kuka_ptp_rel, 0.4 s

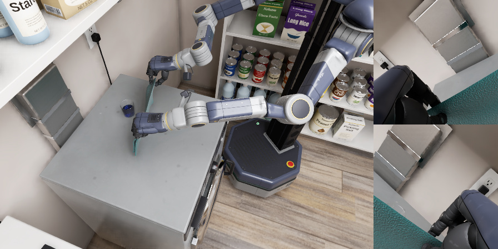R joints 15 65 -78 75 -2 -88 84, 667 -120 141, 39 -22 -89, 78 -43 45, 5, tips 17 25 124, 18 45 124, 6 45 63, -10 43 56, -22 42 51. L joints 16 68 -55 38 75 -31 -29, 792 104 140, 39 -22 -89, -78 43 -45, 0, tips 15 -35 124, 17 -53 126, 6 -45 63, -10 -43 56, -22 -42 51. Torso joints 607. Camera 854 642 845, -25 -56 -79, -91 41 0

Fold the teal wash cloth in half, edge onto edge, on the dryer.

R: PTP_REL {A1 -1.55, A2 -4.62, A3 -5.15, A4 8.31, A5 -4.32, A6 -9.24, A7 6.11}
R: GRIP(0.0)
L: PTP_REL {A1 13.86, A2 -9.53, A3 -4.49, A4 20.01, A5 -8.76, A6 -1.90, A7 7.55}
